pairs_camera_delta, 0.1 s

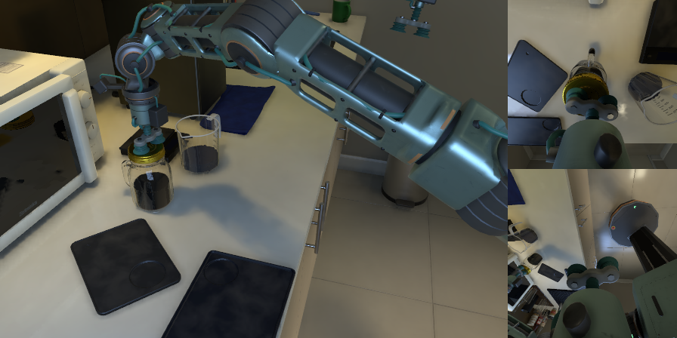R 309 -269 889, -20 89 42, 98 22 0, 40. L -215 -48 921, 0 82 57, 51 -49 71, 0. Camera 627, 0 -82 -57

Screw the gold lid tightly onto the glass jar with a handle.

R: position x=-2 y=+0 z=+1 rotation rx=+0.0 ry=+0.1 rz=-0.1 | L: position x=+0 y=+8 z=+3 rotation rx=-0.1 ry=+15.2 rz=+9.9
